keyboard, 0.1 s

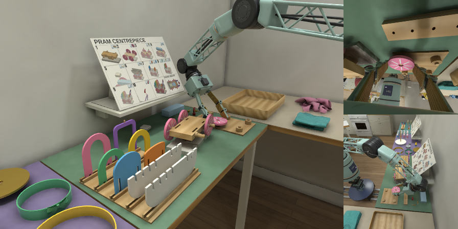R 233 412 1098, 44 69 -57, 80 0 61, 93. Base. Camera 462, 0 34 94, 100 0 0

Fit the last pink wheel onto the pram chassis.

> r7 x8
